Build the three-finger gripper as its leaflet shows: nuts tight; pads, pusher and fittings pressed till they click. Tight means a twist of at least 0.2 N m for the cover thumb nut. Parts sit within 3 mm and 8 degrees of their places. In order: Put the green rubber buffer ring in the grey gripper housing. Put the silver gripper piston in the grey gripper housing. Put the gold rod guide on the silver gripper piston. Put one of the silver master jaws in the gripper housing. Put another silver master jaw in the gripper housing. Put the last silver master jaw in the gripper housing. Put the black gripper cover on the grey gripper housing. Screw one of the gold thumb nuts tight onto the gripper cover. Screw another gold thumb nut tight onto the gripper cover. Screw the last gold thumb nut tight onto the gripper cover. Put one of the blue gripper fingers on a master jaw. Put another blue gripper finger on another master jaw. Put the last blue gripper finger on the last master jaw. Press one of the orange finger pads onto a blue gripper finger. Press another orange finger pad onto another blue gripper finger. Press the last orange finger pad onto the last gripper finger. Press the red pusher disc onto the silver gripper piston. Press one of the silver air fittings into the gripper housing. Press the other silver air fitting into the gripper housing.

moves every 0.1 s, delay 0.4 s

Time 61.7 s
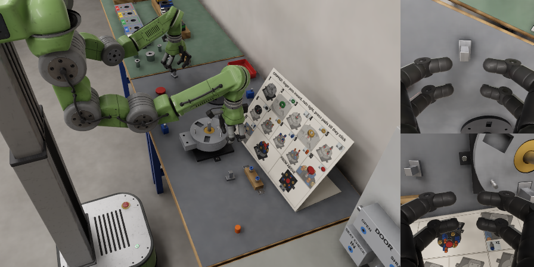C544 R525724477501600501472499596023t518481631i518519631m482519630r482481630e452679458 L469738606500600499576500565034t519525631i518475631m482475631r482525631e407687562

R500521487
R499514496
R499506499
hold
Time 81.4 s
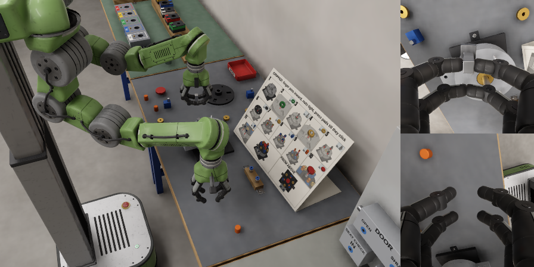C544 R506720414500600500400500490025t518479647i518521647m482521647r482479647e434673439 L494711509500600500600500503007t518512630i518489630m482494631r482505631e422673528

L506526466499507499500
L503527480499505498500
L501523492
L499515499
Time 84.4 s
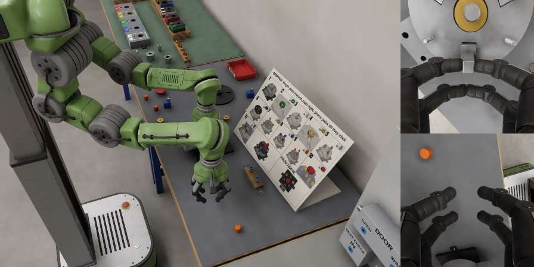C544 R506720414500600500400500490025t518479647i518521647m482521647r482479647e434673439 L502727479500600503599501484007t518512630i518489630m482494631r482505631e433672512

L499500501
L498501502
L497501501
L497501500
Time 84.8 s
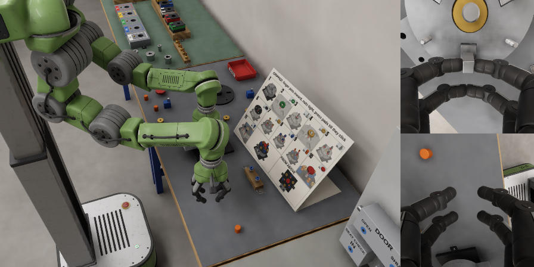C544 R506720414500600500400500490025t518479647i518521647m482521647r482479647e434673439 L503728479500600503599501484007t518512630i518489630m482494631r482505631e433672512

L498502499
L499502500
L499501501
hold
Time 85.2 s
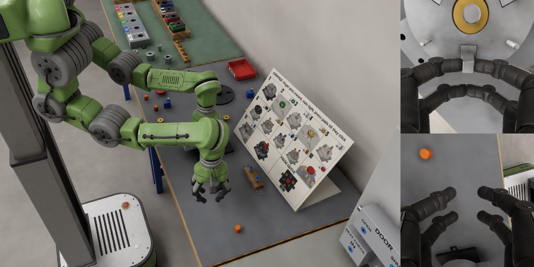C544 R506720414500600500400500490025t518479647i518521647m482521647r482479647e434673439 L502729480500600503599501484007t518512630i518489631m482494631r482505631e433672512

L499500501
hold
hold
hold
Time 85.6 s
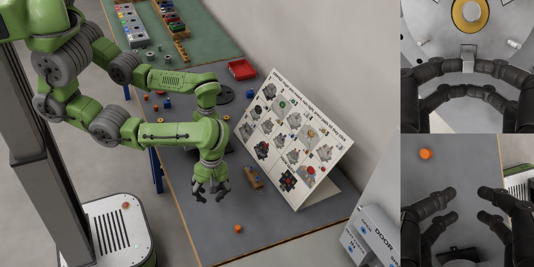C544 R506720414500600500400500490025t518479647i518521647m482521647r482479647e434673439 L502730479500600503599501484007t518512630i518489631m482494631r482505631e433673512

Lt500497499i500504498m500505498r500495498
Lt500501500i500501500m500501500r500499500
Li500499500m500499500r500501500
Lt500502500i500499500m500498500r500502500
Lt500502499i500498499m500498499r500502499
Lt500503499i500497499m500497499r500503499
Lt500507500i500491500m500489500r500512500
Lt500505500i500493500m500490500
Lt500502500i500496500r500509500
hold
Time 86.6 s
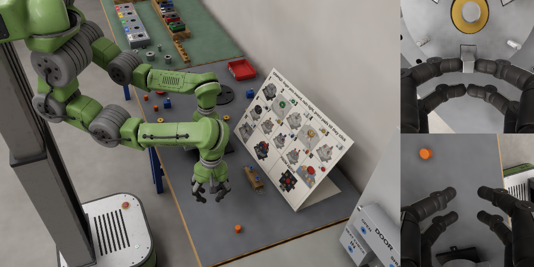C544 R506720414500600500400500490025t518479647i518521647m482521647r482479647e434673439 L502730479500600503599501484012t518515630i518487631m482491631r482507631e433672512

hold
hold
L498495501499500500500
L498489501498500500500
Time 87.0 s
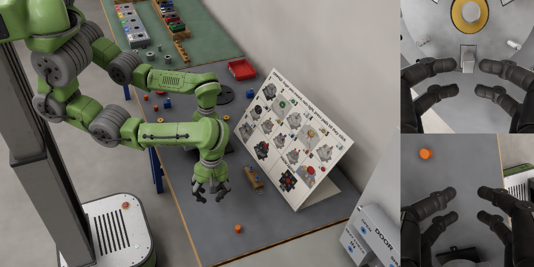C544 R506720414500600500400500490025t518479647i518521647m482521647r482479647e434673439 L502730479500600503599501484023t518520630i518480630m482482631r482518631e433672512

L499482506497499500500
L502477516498498500500
L503480530500497500500
L504487544500496500500
L505493551500495500500
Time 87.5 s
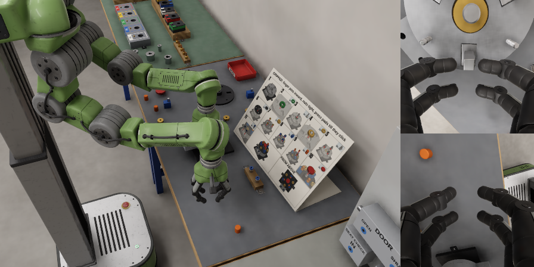C544 R506720414500600500400500490025t518479647i518521647m482521647r482479647e434673439 L502728480500600501599500484023t518519630i518481630m482481631r482519631e433673512

L506496554500495500500
L507498554501495500500
L507500554501495501500
L507501553500495501500
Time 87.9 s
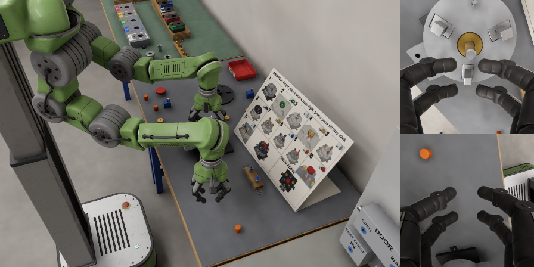C544 R506720414500600500400500490025t518479647i518521647m482521647r482479647e434673439 L504721490500600500599500488023t518519630i518481630m482481631r482519631e432673518

L507501554500494500500
L508500555501494500500
L508499555501495500500
L509497554500495500500
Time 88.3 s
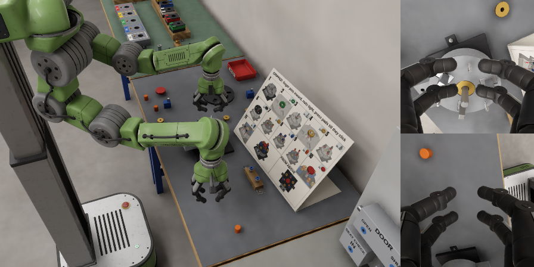C544 R506720414500600500400500490025t518479647i518521647m482521647r482479647e434673439 L507720516500600499600500496023t518519630i518481630m482481631r482519631e433674528

L509497554500495499500
L510500553501495499500
L510505552501495500500
L509514550500495500500
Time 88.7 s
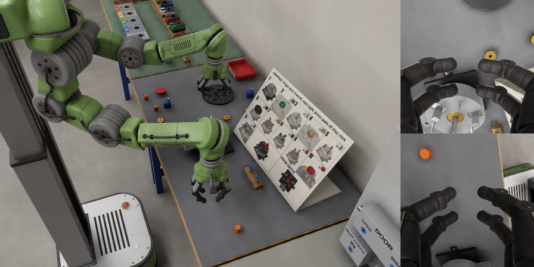C544 R506720414500600500400500490025t518479647i518521647m482521647r482479647e434673439 L511721538500600499600500504023t518519630i518481630m482481631r482519631e435673538

L506526545500495499500
L503535534501496499500
L501536521501497499500
L499531511
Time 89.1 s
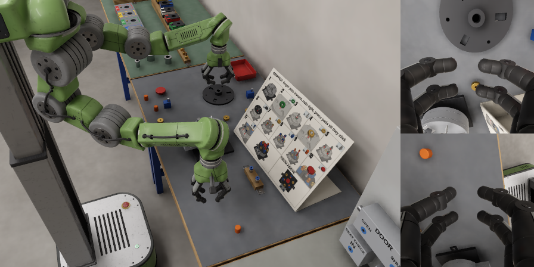C544 R506720414500600500400500490025t518479647i518521647m482521647r482479647e434673439 L515722560499600499599501511023t518519630i518481630m482481631r482519631e439669548

L499524504
L499514500
L499506499
hold
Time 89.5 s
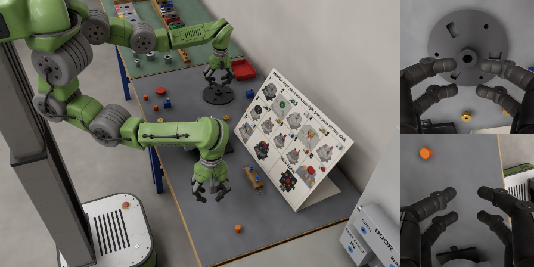C544 R506720414500600500400500490025t518479647i518521647m482521647r482479647e434673439 L517736573499600499599501517023t518519630i518481630m482481631r482519631e442668555

hold
hold
L498504499t500504500i500496500m500496500r500504500
L497509498
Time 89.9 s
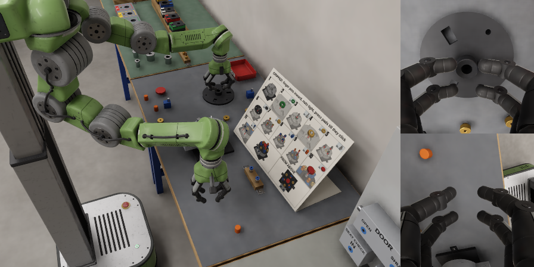C544 R506720414500600500400500490025t518479647i518521647m482521647r482479647e434673439 L517741573500600500599500517023t518519630i518481630m482481631r482519631e442669556

L497514499i500497500
L499516499500499499500
L499513500
L498509500
L498503500
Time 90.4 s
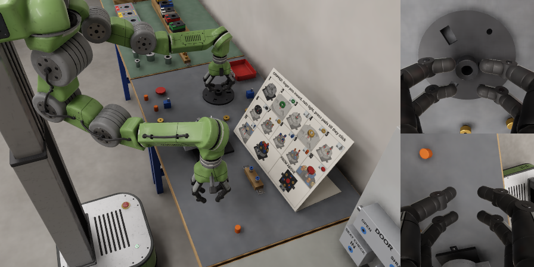C544 R506720414500600500400500490025t518479647i518521647m482521647r482479647e434673439 L517743573500600500599500517028t518522630i518478630m482479631r482521631e442669555

L498501500500500500500
L498499500
hold
Lt500496500i500503500m500503500r500497500
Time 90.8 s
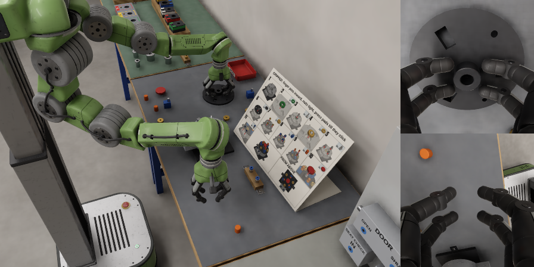C544 R506720414500600500400500490025t518479647i518521647m482521647r482479647e434673439 L517749572500600500598500517030t518523630i518477630m482477631r482523631e443669556

Lt500491500i500508500m500509500r500491500
Lt500496500i500504500m500504499r500496499
Lt500498499i500504498m500504498r500496498
Lt500502500i500502500m500502500r500498500
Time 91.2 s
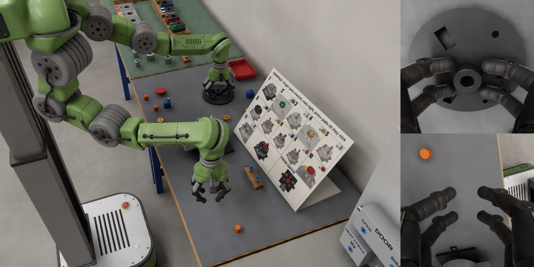C544 R506720414500600500400500490025t518479647i518521647m482521647r482479647e434673439 L517750572500600500598500517030t518523630i518477630m482477631r482523631e443669556

Lt500498501i500504501m500504501r500496501
Lt500497501
Lt500495500i500501500m500505500r500495500
Lt500500499i500501500m500501500r500499500
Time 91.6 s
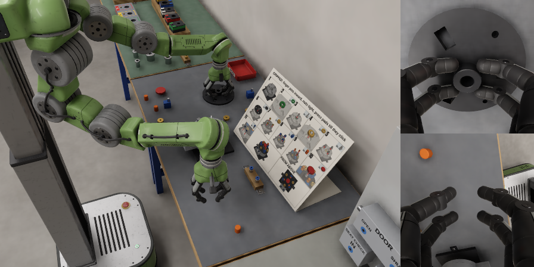C544 R506720414500600500400500490025t518479647i518521647m482521647r482479647e434673439 L517750572500600500598500517019t518518630i518483630m482483630r482517630e443669556

Lt500498498i500506497m500504497r500496497
Lt500496497i500509495m500507496r500493496
Lt500496498m500506496r500494496
Lt500496498i500509495m500506497r500493496
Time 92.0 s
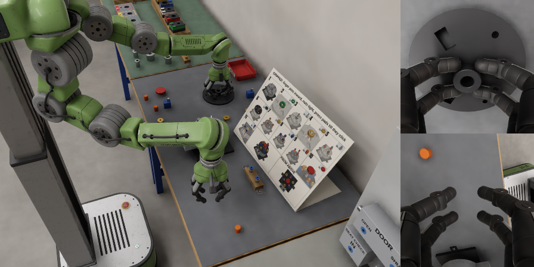C544 R506720414500600500400500490025t518479647i518521647m482521647r482479647e434673439 L517749572500600500598500517015t518516631i518485631m482487631r482513631e443669556

Lt500495497i500510494m500507496r500492495
Lr500492496
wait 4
L498498499
hold
hold
hold
L498493500
L498487500
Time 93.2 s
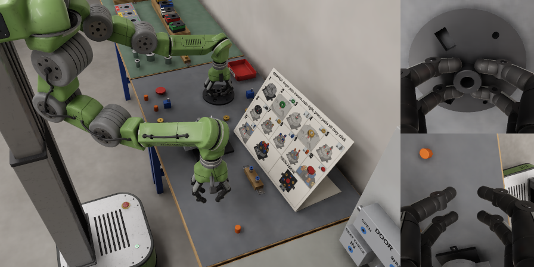C544 R506720414500600500400500490025t518479647i518521647m482521647r482479647e434673439 L517750572500600500598500517014t518515630i518486630m482489629r482512630e443669555

L498478499
L498469497t500494497i500511493r500492495
L498458494500499500500t500493497i500513493m500508496r500490495
L498451490t500492496i500514492m500510495r500489494
L496450481500498500500i500515491r500488493
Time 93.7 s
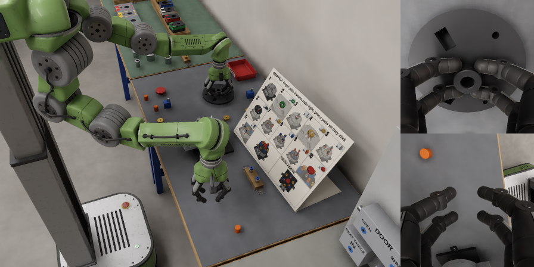C544 R506720414500600500400500490025t518479647i518521647m482521647r482479647e434673439 L517748572500600500598500517013t518515630i518486630m482489629r482512630e442670555

L494454471500498501500t500492495
L491463461500497501500
L489473454499497501500
L489484450499497501500
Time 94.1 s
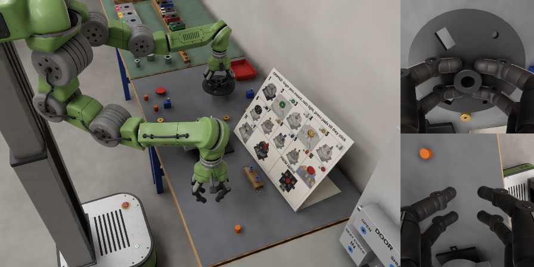C544 R506720414500600500400500490025t518479647i518521647m482521647r482479647e434673439 L516733570501600500598499518013t518515630i518486631m482489629r482511630e440670554

L490491449500496501500
L489496446500496501500
L489498445500497500500
L489498444499497500500
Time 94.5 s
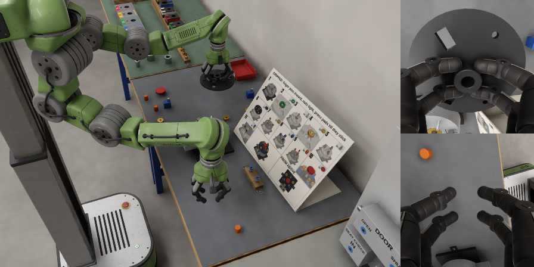C544 R506720414500600500400500490025t518479647i518521647m482521647r482479647e434673439 L514719557501600500598499522013t518515630i518486631m482489630r482511630e438670547

L488497445499496500500
L489497445499496501500
L490498446500497500500
L492499451500497500500
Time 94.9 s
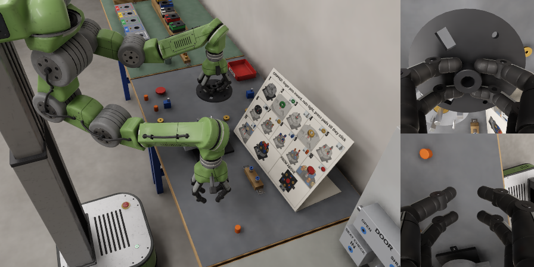C544 R506720414500600500400500490025t518479647i518521647m482521647r482479647e434673439 L510716533501600500596499527013t518515630i518486631m482489630r482511630e435672537

L493501460
L495504472499498500500
L495505483
L497503493
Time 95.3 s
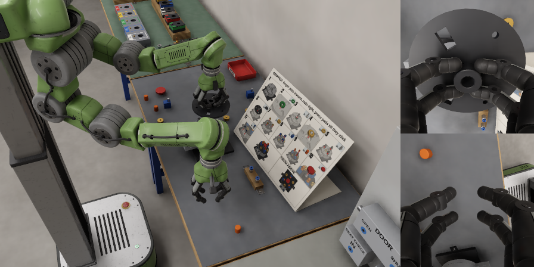C544 R506720414500600500400500490025t518479647i518521647m482521647r482479647e434673439 L507715510500600500595500532013t518515630i518486631m482489630r482511630e434673526

hold
hold
hold
hold
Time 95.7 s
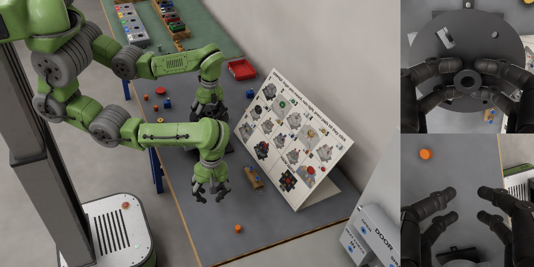C544 R506720414500600500400500490025t518479647i518521647m482521647r482479647e434673439 L505718496500600500594500535013t518515630i518486631m482489630r482511630e434673520

hold
hold
hold
Li500515490m500509496
hold
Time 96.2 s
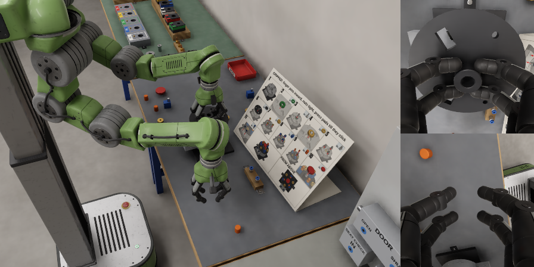C544 R506720414500600500400500490025t518479647i518521647m482521647r482479647e434673439 L505718496500600500594500535013t518515630i518486631m482489630r482511630e433673520

hold
L499502502
L500507502500499500500
L499509502
L498508501
L498507500
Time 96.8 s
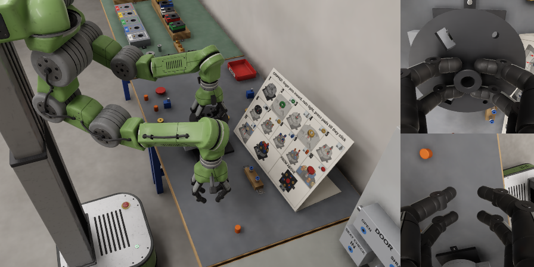C544 R506720414500600500400500490025t518479647i518521647m482521647r482479647e434673439 L505718496500600500594500535013t518515630i518486631m482489630r482511630e433673520

L499506499
L500505500
L499506501
hold
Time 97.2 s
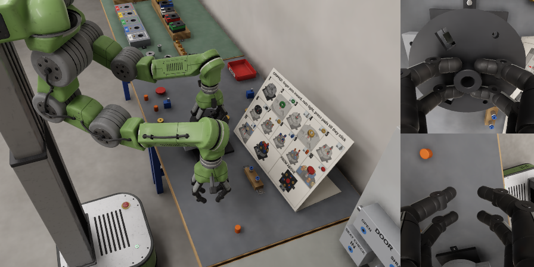C544 R506720414500600500400500490025t518479647i518521647m482521647r482479647e434673439 L505723496500600500593500536013t518515630i518486631m482489630r482511630e433675520

L499500501
Li500515489m500508496r500489493
L498498501
L498499501
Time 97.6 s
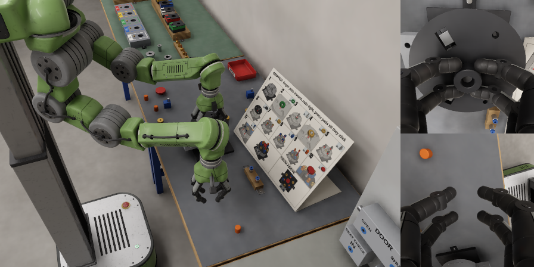C544 R506720414500600500400500490025t518479647i518521647m482521647r482479647e434673439 L506725496500600500593500536013t518515630i518486631m482489630r482511630e433675520

L499502501
L499505501
L499507501
L499507501
L499506501
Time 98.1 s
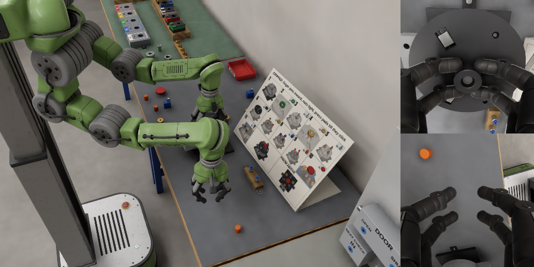C544 R506720414500600500400500490025t518479647i518521647m482521647r482479647e434673439 L506726496500600500593500536013t518515630i518486631m482489630r482511630e433676520

L499505501
L499502501
hold
Lt500492496i500514493m500511493r500490495
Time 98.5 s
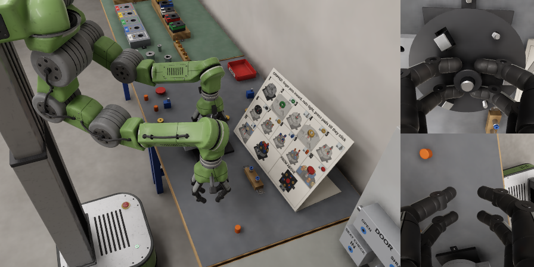C544 R506720414500600500400500490025t518479647i518521647m482521647r482479647e434673439 L506730496500600500593500536013t518515630i518486631m482489630r482511630e433677521

Li500514494m500509495r500493497
L499500501t500494497i500510496m500506496r500495498
Lt500498499i500504498m500501499r500499499
Lt500502500i500498499m500496501r500503500
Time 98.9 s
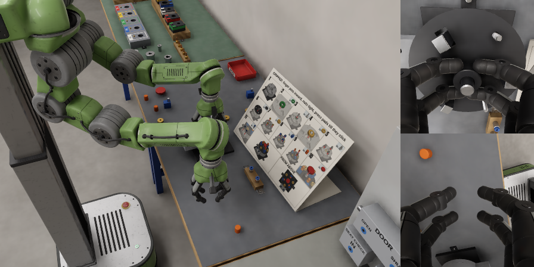C544 R505720414500600500400500490025t518479647i518521647m482521647r482479647e434673439 L506731496500600500593500536010t518513629i518487629m482493629r482506627e433677521

Lt500505501i500495500m500495501r500505500
Lt500507501i500493501m500492501r500508501
Lt500507501i500493501m500490501r500510502
Lt500503501m500491502r500509503
